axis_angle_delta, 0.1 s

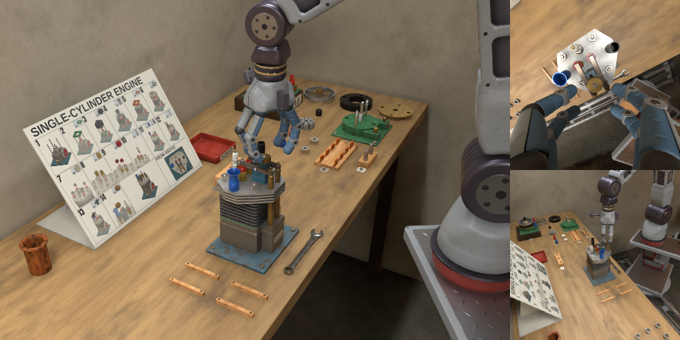R 677 -157 260, 1 0 -100, -88 -48 -1, 50, tips 18 -33 146, 18 33 147, -18 32 147, -18 -32 147. Base. Camera 755 753 761, -5 -85 -52, -100 6 0

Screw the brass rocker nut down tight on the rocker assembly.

position: -0.1 0.0 5.4; gripper: 7.0; thumb: 0.0 -1.1 0.0; index: 0.0 1.2 0.0; middle: 0.0 1.2 0.0; ring: 0.0 -1.3 0.0
base: 0.0 0.0 0.0
